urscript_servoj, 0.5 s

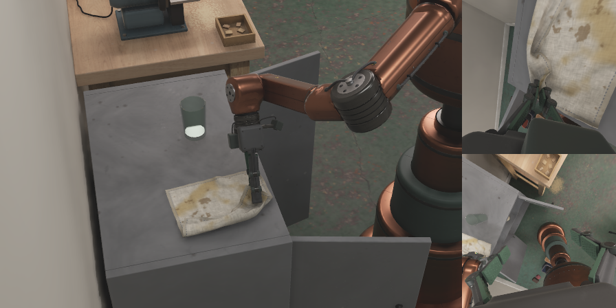R joints 102 25 -66 70 -80 102 -112, 502 94 1326, 0 0 -100, 0 -100 0, 138. L joints 10 76 -38 104 58 -97 72, 318 644 933, -36 39 -85, 58 -62 -53, 4. Torso joints 572. Camera -309 1710 2177, 41 -62 -67, -85 -53 -3
servoj([1.7872, 0.4294, -1.1505, 1.2164, -1.3919, 1.7817, -1.9506]) # right
rq_move(0) # right
servoj([0.1717, 1.3258, -0.6561, 1.8219, 1.0089, -1.6971, 1.2590]) # left
rq_move(248) # left
set_torso([0.572])

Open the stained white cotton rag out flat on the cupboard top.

servoj([0.1707, 1.3258, -0.6564, 1.8212, 1.0093, -1.6957, 1.2583]) # left
rq_move(215) # left
